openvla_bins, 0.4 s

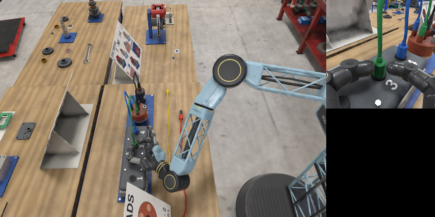R -127 165 1112, -65 -43 63, 75 -53 41, 18, tips 0 -22 158, 30 95 176, 0 19 161, -30 95 176. Camera 1928, -3 -64 -77

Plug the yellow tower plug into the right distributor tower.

163 127 90 111 134 118 49 128 123 128 128 143 119 128 132 128 128 144 119
